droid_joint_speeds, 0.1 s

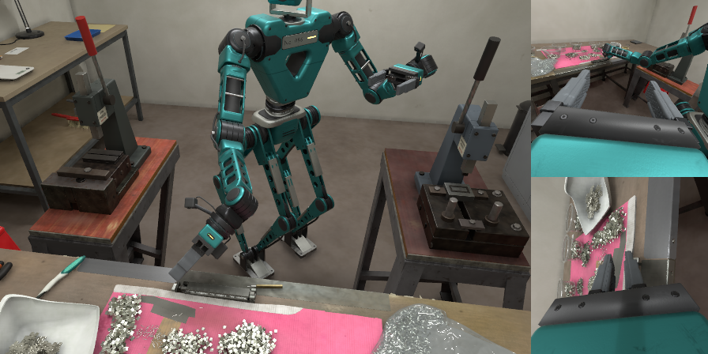R joints 41 30 8 44 141 66 123, 511 -694 799, 5 -86 -50, -66 35 -66, 20. L joints 23 26 -6 114 -71 77 -50, 405 83 1018, 3 -100 -7, -100 -2 -5, 94. Torso joints 130. Camera 1088 -892 1464, -65 50 -57, 60 80 1

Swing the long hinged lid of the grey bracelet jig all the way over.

[-0.29, -0.14, 0.19, 0.45, -0.04, 0.13, 0.42, 0.79, 0.00, 0.00, 0.00, 0.00, 0.00, 0.00, 0.00, 0.00, 0.000]
